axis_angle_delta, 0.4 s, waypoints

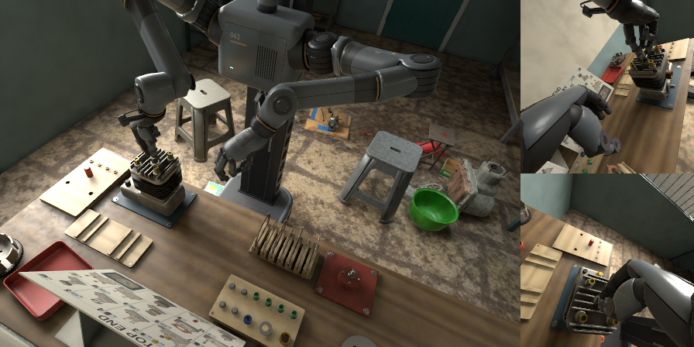R 538 -110 214, 9 26 -96, -32 -91 -27, 3, tips 17 35 123, 24 51 123, 6 57 125, -14 42 56. L 506 143 243, 0 0 -100, -83 56 0, 47, tips 17 -15 124, 26 -78 125, 6 -78 125, -13 -40 66. Base. Camera 1014 400 832, -65 -24 -72, -43 90 9

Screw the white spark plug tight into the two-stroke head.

right position: 0.0 -0.2 -0.1; rotation: -0.01 0.01 1.00 24.1; gripper: 0.6; thumb: 0.0 -0.1 0.0; index: 0.0 0.2 0.0; middle: 0.0 0.3 0.0; ring: 0.0 -0.1 0.0
left position: 0.0 0.0 0.0; gripper: 4.7; thumb: 0.0 0.0 0.0; index: 0.0 -0.1 0.0; middle: 0.0 0.0 0.0; ring: 0.0 0.0 -0.1
base: 0.0 0.0 0.0
